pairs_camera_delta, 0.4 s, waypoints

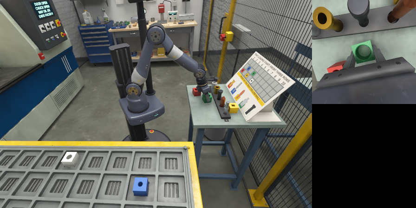R 355 -46 1076, 40 70 60, 11 61 -78, 50. Base. Camera 678, -8 -79 -61

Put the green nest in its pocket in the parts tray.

position x=-4 y=-29 z=-25 rotation rx=+0.1 ry=+0.2 rz=-0.1 grip=-10 | base forward=+0 left=+0 turn_left=+0.0
